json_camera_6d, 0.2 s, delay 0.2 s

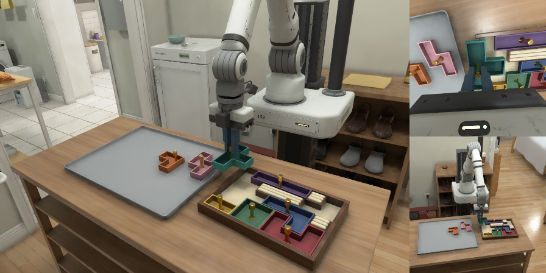R 73 30 818, 6 89 45, 76 25 -60, 12. Base. Camera 1378, -6 -89 -45
{"arm": {"position": [0.073, 0.030, 0.818], "rotation": [0.652, -0.376, 0.658, 0.756, 0.253, -0.604], "gripper": 0.012}, "base": [0.000, 0.000, 0.000]}

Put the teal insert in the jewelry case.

{"arm": {"position": [0.093, 0.062, 0.807], "rotation": [0.638, -0.379, 0.670, 0.767, 0.240, -0.595], "gripper": 0.006}, "base": [0.000, 0.000, 0.000]}
